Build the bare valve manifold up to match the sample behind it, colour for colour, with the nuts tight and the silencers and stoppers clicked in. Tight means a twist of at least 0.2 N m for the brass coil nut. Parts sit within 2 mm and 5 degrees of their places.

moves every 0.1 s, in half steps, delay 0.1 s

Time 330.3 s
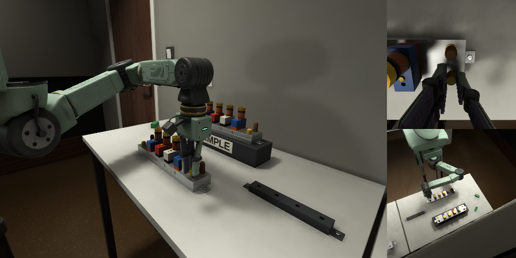C519 R499567364500600500565500424013e438510430

hold
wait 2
R500508500
R499516502
R499518502
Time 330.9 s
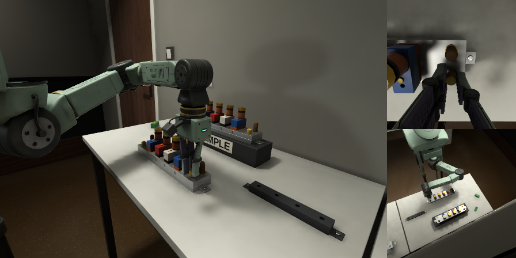C519 R499569364500600500565500424013e438511431

R500514500
hold
hold
R500504500
R500498500
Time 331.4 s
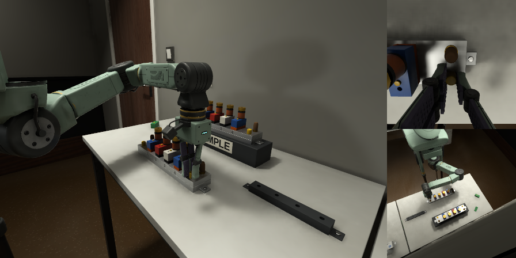C519 R499569364501600500565500424013e438511431

R500496500
hold
hold
R500498500
R500500500500500500517
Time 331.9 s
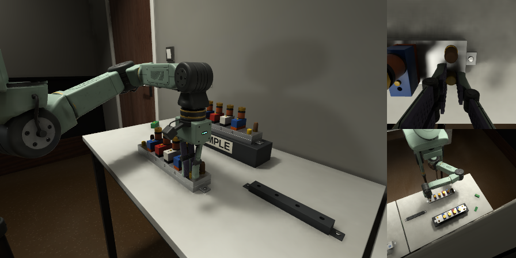C519 R499569364500600500565500424013e438511431

hold
hold
hold
hold
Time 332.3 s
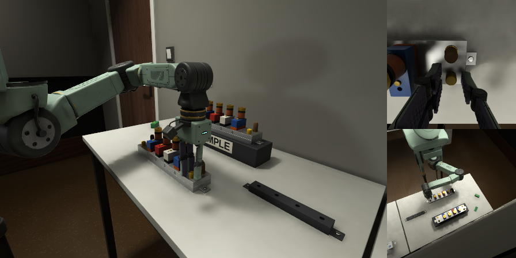C519 R499569364500600500565500424030e438511431

hold
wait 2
R499484502500500500514
R499466502
R500442500
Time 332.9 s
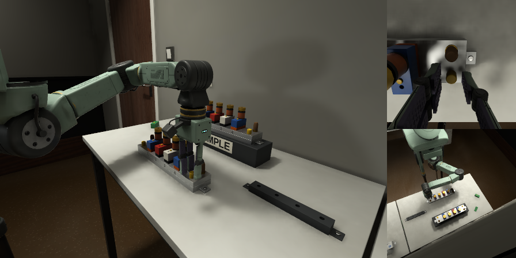C519 R499566364500600500565500424034e437510430

R498428496
R497414485
R496406476
R496410473
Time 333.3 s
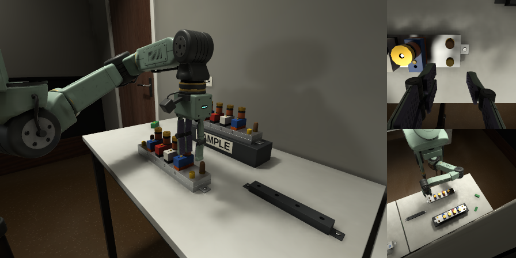C519 R499548362501600500565500424044e438502427

R495420475
R497438479
R497458485
R499476492
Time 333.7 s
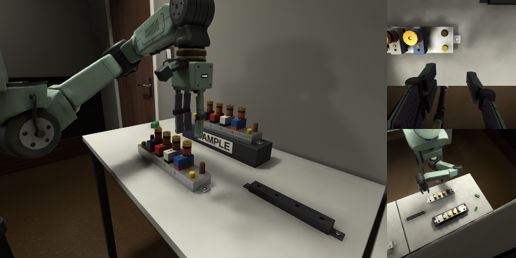C519 R498535357500600500565500424044e440495423

R499488494
hold
R501500498
hold
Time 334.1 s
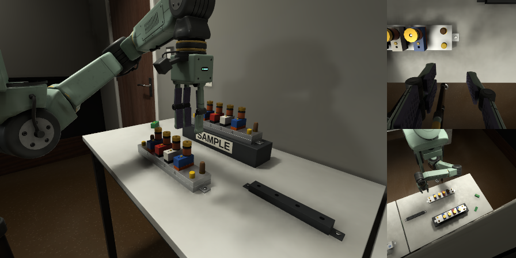C519 R498533356500600500564500424044e440495422

hold
hold
hold
hold
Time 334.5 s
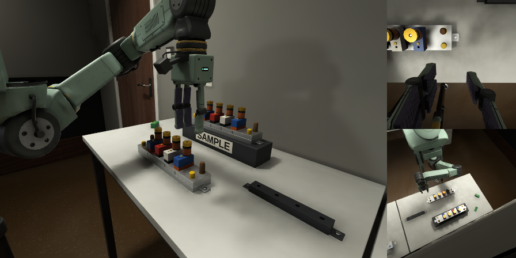C519 R498533356500600500565500424044e440495422

hold
hold
hold
hold
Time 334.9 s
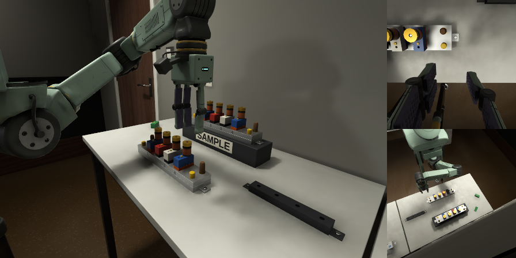C519 R498533356500600500565500424044e440495422

done
